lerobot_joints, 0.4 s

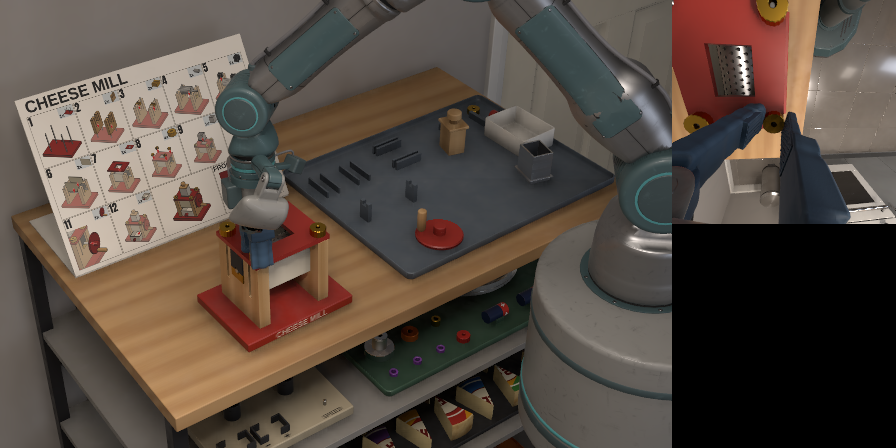R joints -49 36 99 7 48 -34, 376 432 153, -11 2 -99, -97 21 11, 25. Torso joints 269. Base. Camera -759 1073 1165, 67 -46 -59, -56 -83 1
{"j1.pos": -49.0, "j2.pos": 36.1, "j3.pos": 99.1, "j4.pos": 7.3, "j5.pos": 48.1, "j6.pos": -33.7, "grip.pos": 28, "t1.pos": 269.0, "forward.pos": 0.0, "left.pos": 0.0, "turn_left.pos": 0.0}

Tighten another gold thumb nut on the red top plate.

{"j1.pos": -48.8, "j2.pos": 35.3, "j3.pos": 100.5, "j4.pos": 9.0, "j5.pos": 44.6, "j6.pos": -6.5, "grip.pos": 0, "t1.pos": 269.1, "forward.pos": 0.0, "left.pos": -0.2, "turn_left.pos": 0.0}
